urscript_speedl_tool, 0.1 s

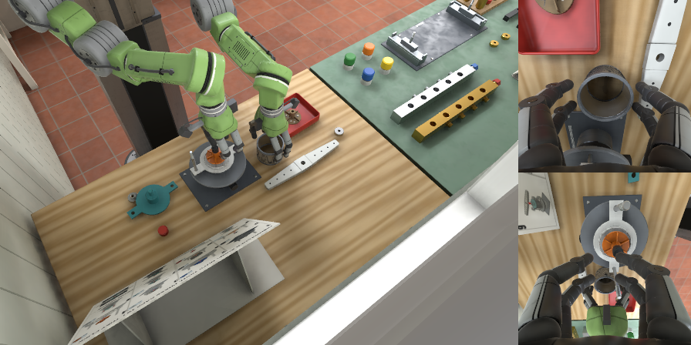R -90 734 527, 7 100 5, -58 0 82, 31, tips 19 -23 146, 18 24 147, -18 24 147, -18 -23 146. L 28 849 613, 0 100 0, 58 0 -82, 90, tips 18 53 147, 18 -53 146, -18 -53 147, -18 53 147. Base. Camera 901, 0 85 52, 100 0 0

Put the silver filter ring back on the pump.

speedl(in_tool([0.069, 0.019, -0.147, -0.05, 0.06, -0.04]), a=5) # right
rq_move(187) # right
set_thumb([0.000, -0.010, 0.000]) # right
set_index([0.000, 0.000, 0.000]) # right
set_middle([0.000, 0.000, 0.000]) # right
set_ring([0.000, -0.009, 0.000]) # right
speedl(in_tool([0.002, 0.006, 0.004, 0.00, 0.00, 0.00]), a=5) # left
rq_move(100) # left
set_thumb([0.000, -0.056, 0.000]) # left
set_index([0.000, 0.060, 0.005]) # left
set_middle([0.000, 0.051, 0.000]) # left
set_ring([0.000, -0.052, 0.000]) # left
set_base([0.000, 0.000, 0.00])
